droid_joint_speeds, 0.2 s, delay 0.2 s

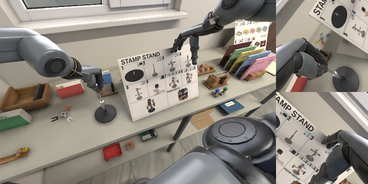R joints 47 147 -58 115 -40 44 162, 421 -435 268, 0 0 -100, 100 0 0, 96, tips 17 -13 122, 29 106 124, 6 107 125, -18 107 121. L joints 118 54 -103 103 -76 39 -153, 495 -61 182, 0 1 -100, -71 71 1, 0, tips 20 -44 122, 24 -55 124, 6 -50 123, -14 -42 57. Torso joints 504. Base. Camera 120 -40 511, 61 -35 -72, -49 -87 0

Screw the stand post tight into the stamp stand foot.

[0.00, 0.00, 0.00, 0.00, 0.00, 0.00, 0.00, 0.00, 0.000, 0.000, 0.000, 0.000, 0.000, 0.000, 0.000, 0.000, 0.000, 0.000, 0.000, 0.000, 0.00, 0.01, 0.00, 0.00, 0.00, 0.00, 0.00, 0.70, -0.004, 0.012, 0.002, 0.001, -0.005, -0.001, 0.000, -0.025, 0.002, 0.001, 0.004, 0.019, 0.000, 0.000, 0.000, 0.00]
